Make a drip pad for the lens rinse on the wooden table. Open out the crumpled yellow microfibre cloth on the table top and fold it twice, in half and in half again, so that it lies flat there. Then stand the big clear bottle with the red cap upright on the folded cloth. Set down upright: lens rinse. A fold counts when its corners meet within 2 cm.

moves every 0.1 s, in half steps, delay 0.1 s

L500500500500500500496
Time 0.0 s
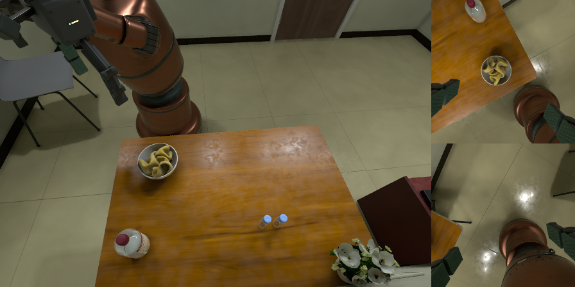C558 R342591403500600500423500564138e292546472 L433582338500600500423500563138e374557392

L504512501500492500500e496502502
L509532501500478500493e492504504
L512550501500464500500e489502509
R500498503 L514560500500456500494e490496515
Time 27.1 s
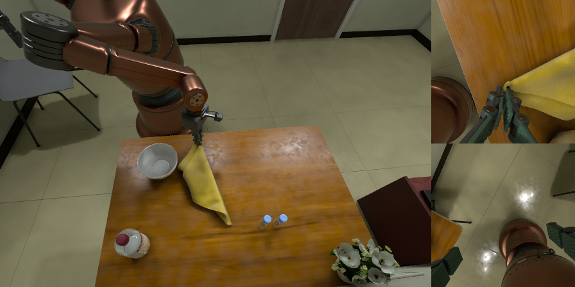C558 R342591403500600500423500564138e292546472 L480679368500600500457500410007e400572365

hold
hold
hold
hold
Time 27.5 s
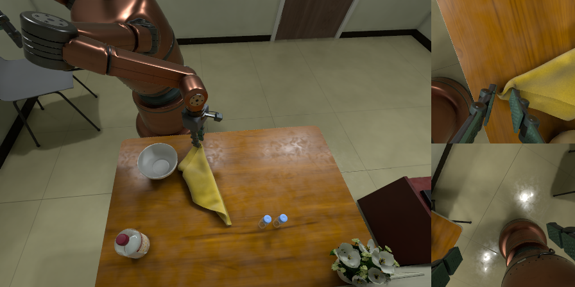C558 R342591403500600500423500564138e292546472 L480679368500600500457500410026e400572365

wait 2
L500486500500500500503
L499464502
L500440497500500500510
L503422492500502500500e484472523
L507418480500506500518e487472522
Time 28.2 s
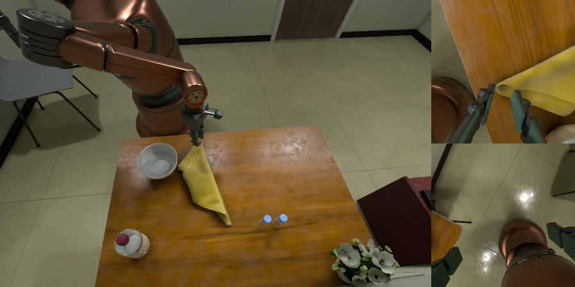C558 R342591403500600500423500564138e292546472 L480672368500600500457500410036e397569368

L509426470500514500500e493472520
L512436459500520500527
L513442450502524501500
L515444447502526501527
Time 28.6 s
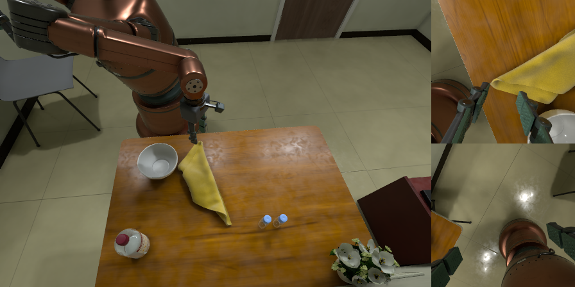C558 R342591403500600500423500564138e292546472 L481660363501600500449500414060e396565371

L514446446500526500500
L514446446500526500524
L514444446499524502500e520480507
L516444446499524502523e525478506
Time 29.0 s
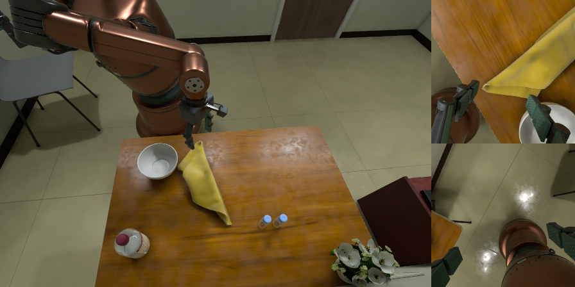C558 R342591403500600500423500564138e292546472 L484650353500600501437501423094e399563371

L515446444499526502500e523480506
L515446447498524499523e525484503
L513450450500522500500e522486503
L509462463500518500500
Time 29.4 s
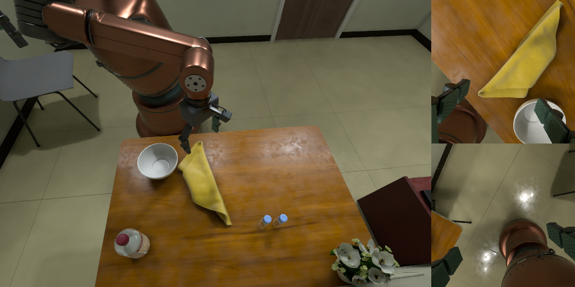C558 R342591403500600500423500564138e292546472 L486642345500600500427500432117e402560372

L506478477
hold
hold
hold
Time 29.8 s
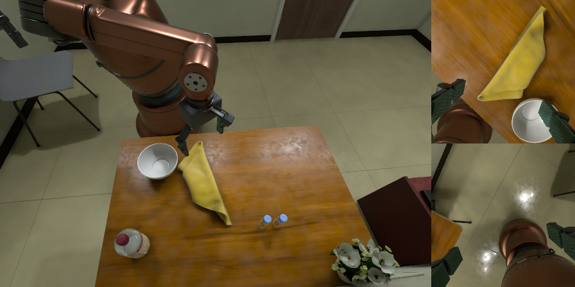C558 R342591403500600500423500564138e292546472 L487637340500600501422500438125e405559372

L497518518498488499489
L493536534498474499475
L488554548500462500500
L487560552500456500464
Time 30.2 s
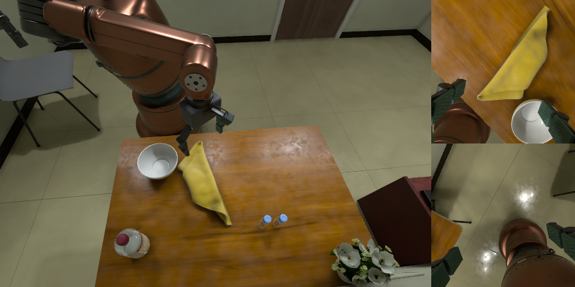C558 R342591403500600500423500564138e292546472 L487640342500600500426500433121e403560372

L487564557500454500500e478526489
L488566558500454500465
L487566560500454500500
L487566557500454500469
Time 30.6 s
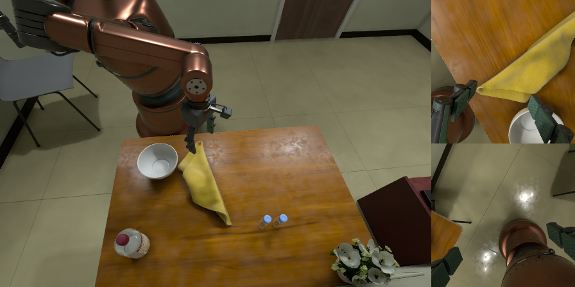C558 R342591403500600500423500564138e292546472 L484652352500600500449500414083e399566369

L484566557500454500500
L487564557500454500473e489528488
L487564557500454500500e496526488
L490564552503456500489e498526486
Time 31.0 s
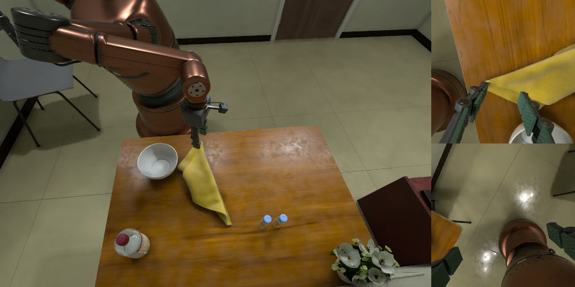C558 R342591403500600500423500564138e292546472 L482664362500600499475499403047e397571367

L491564540503466500500
L495560528500478500500
L497558518
L497552508
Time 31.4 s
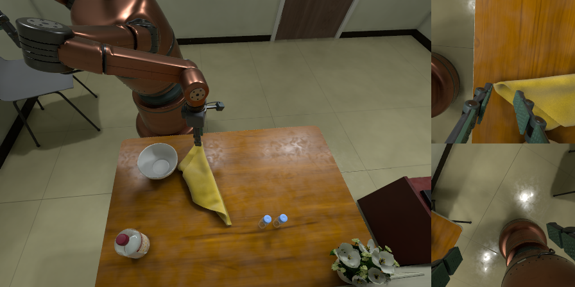C558 R342591403500600500423500564138e292546472 L481674368500600500493500400040e397575365

L498536503
hold
L500504500
hold
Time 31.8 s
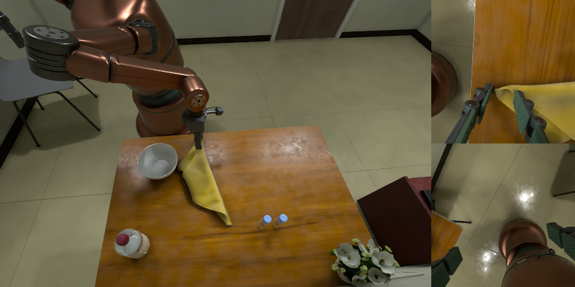C558 R342591403500600500423500564138e292546472 L480681369500600500494500400040e399578363

hold
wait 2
L502502501
L500506500
L500510500
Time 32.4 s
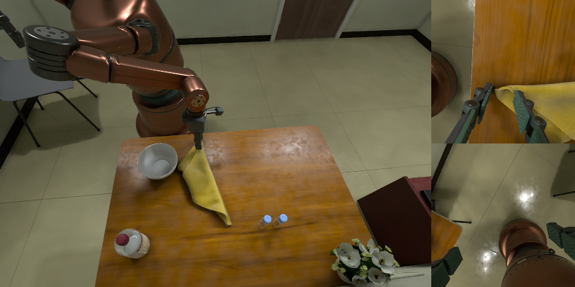C558 R342591403500600500423500564138e292546472 L480681369500600500494500400040e399578363

L500512500
L502514501
L500500500
L500498503
